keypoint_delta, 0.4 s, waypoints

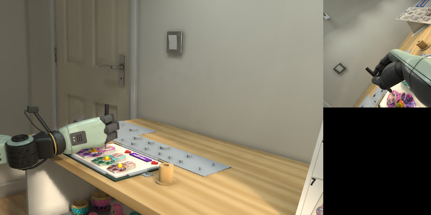R -161 229 1034, 28 -3 96, 94 -17 -28, 5, tips 20 43 148, 26 70 150, 5 66 150, -15 62 144. Camera 1140, 0 18 98, 100 -3 0

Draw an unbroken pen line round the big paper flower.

R502500501506499498496501501t498528488i499481492m500493497r500499500
